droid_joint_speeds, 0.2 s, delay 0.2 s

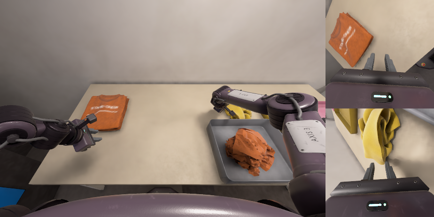R joints 81 31 -122 52 -49 -33 83, 675 -445 74, 43 -61 -66, -38 55 -75, 31. L joints 105 98 -108 143 -68 -18 73, 373 297 218, 42 -7 -90, -78 -54 -32, 29. Torso joints 788. Base. Head 0 50. Camera 132 1 699, 64 0 -77, 0 -100 0

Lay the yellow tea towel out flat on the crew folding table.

[-0.05, -0.03, -0.01, -0.12, 0.07, 0.05, -0.06, 0.72, 0.00, 0.00, 0.00, 0.00, 0.00, 0.00, 0.00, 0.73, 0.000, 0.000, 0.000, 0.00, 0.00, 0.00]
